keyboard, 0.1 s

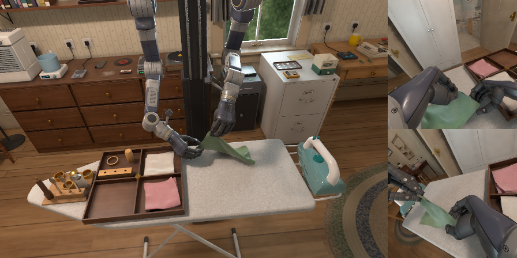R -9 705 728, 85 45 28, 19 22 -96, 22, tips 15 28 124, 21 65 125, 4 65 125, -13 63 122, -28 66 109. L 47 609 708, -42 90 -14, -6 12 99, 0, tips 14 -37 125, 20 -50 126, 4 -49 126, -13 -47 122, -27 -49 109. Base. Camera 1649, -3 64 77, 100 5 0

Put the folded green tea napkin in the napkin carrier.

R> x7 thumb 0 3 0 index 0 -2 0 middle 0 -3 0 ring 0 -2 0 little 0 -2 0
